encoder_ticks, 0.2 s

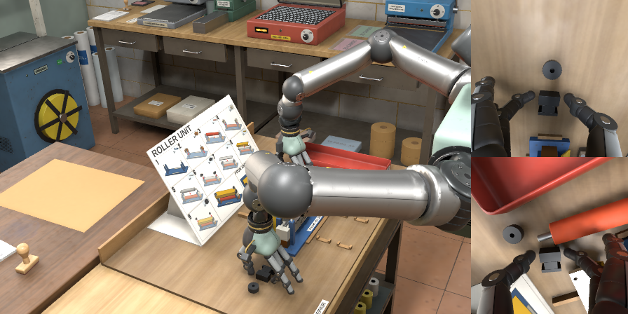R joints 108 21 -127 77 -64 23 -14, 625 -190 888, 0 0 -100, -94 34 0, 45, tips 0 -32 144, 23 88 140, 0 31 146, -23 95 135. L joints 116 49 -128 115 -67 8 -28, 477 280 888, 0 0 -100, 100 0 0, 46, tips 0 33 144, 23 -89 139, 0 -31 147, -23 -91 139. Torso joints 700. Base. Camera -54 1201 1825, 47 -73 -49, -86 -51 -5
3275,2290,603,2928,1324,2304,1884,45,0,-32,144,23,88,140,0,31,146,-23,95,135,3363,2603,596,3353,1285,2135,1730,46,0,33,144,23,-89,139,0,-31,147,-23,-91,139,700,0,0,2048

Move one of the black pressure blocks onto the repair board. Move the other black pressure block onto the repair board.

3275,2291,603,2930,1324,2302,1887,48,0,-34,145,23,100,131,0,32,147,-23,102,129,3363,2603,596,3354,1285,2135,1730,49,0,34,145,23,-101,130,0,-32,147,-23,-100,131,700,0,0,2048
